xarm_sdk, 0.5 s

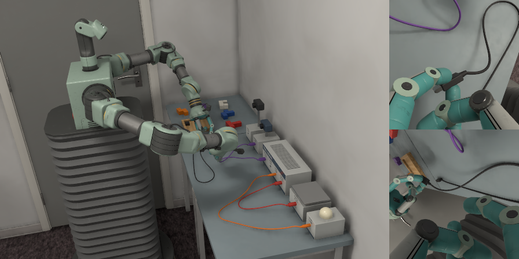R 486 -206 132, -5 79 -61, -83 -38 -41, 31, tips 0 28 102, 18 10 147, -18 10 147. L 490 -7 92, 12 -58 -81, -55 -72 43, 17, tips 0 -27 100, 14 -4 148, -6 -5 146. Base. Camera 173 -1721 1033, 14 88 -46, 98 -19 -7
right.set_servo_cartesian([486.4, -205.9, 132.0, -146.3, 42.3, -41.4])
right.set_gripper_position(182)
right.move_thumb(0.0, 28.4, 102.3)
right.move_index(18.4, 10.1, 146.7)
right.move_middle(-17.5, 10.3, 147.0)
left.set_servo_cartesian([490.3, -6.7, 91.7, 152.0, -24.1, -25.3])
left.set_gripper_position(102)
left.move_thumb(0.0, -27.1, 99.7)
left.move_index(13.9, -3.8, 147.9)
left.move_middle(-6.2, -5.3, 145.5)
base.move(0.0, 0.0, 0.0)

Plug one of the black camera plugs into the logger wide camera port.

right.set_servo_cartesian([488.2, -136.1, 119.6, -142.9, 53.3, -44.8])
right.move_thumb(0.0, 28.3, 102.4)
right.move_index(18.5, 10.2, 146.3)
right.move_middle(-17.6, 10.4, 146.9)
left.set_servo_cartesian([497.2, -73.5, 104.7, 151.8, -44.1, -47.3])
left.set_gripper_position(10)
left.move_thumb(0.0, -27.2, 100.3)
left.move_index(3.8, -2.3, 143.9)
left.move_middle(5.3, -4.3, 140.0)
base.move(0.0, 0.1, 0.0)
